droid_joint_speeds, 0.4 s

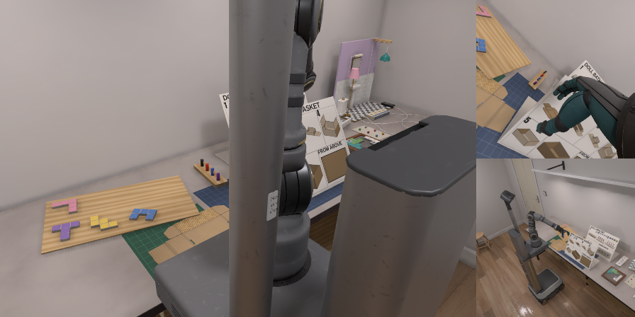R joints 28 2 -26 125 48 36 -81, 353 -252 252, 0 0 -100, 99 -14 0, 60, tips 12 3 104, 18 75 105, 3 75 105. Torso joints 595. Base. Camera -276 357 636, 69 -56 -46, -63 -78 1

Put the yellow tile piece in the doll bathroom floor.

[-0.05, -0.01, 0.05, 0.04, 0.03, -0.03, -0.04, 0.25, 0.000, 0.000, 0.000, 0.000, 0.000, 0.000, 0.000, 0.000, 0.000, 0.000, 0.000, -0.001, 0.000]
